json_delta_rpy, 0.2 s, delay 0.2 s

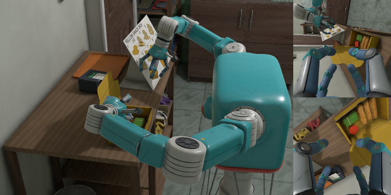R 397 -200 227, 32 13 -94, 93 16 33, 73, tips 0 -43 123, 43 0 123, 0 43 123, -43 0 123. L 431 199 293, -9 -93 -36, -79 29 -54, 38, tips 0 26 123, 26 0 123, 0 -25 123, -26 0 123. Base. Camera 158 1238 953, 15 -85 -51, -99 -17 -2

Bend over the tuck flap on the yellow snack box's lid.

{"right": {"position": {"x": 0.0, "y": 0.0, "z": -17.4}}, "left": {"position": {"x": 0.0, "y": -0.4, "z": -17.0}}}
